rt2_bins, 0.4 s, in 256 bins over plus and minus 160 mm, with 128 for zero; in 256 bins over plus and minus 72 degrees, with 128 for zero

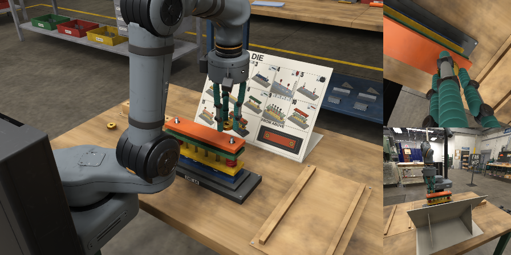R 417 -165 191, 2 1 -100, 95 -32 2, 32. Base. Camera -294 -560 686, 69 50 -53, 57 -82 -3

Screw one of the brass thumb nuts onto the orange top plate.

0 118 112 130 128 128 140 208 128 128 128
